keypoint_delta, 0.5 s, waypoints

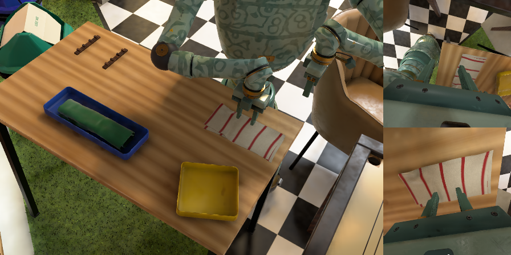R 259 1056 971, 1 100 -1, 85 -1 -53, 42. L 454 945 1016, 0 100 0, -54 0 -84, 56. Base. Camera 1127, 5 75 65, 100 -7 0

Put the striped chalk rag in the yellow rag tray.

R497557494499499499499499499 L500500500500500500500500500 B500500500
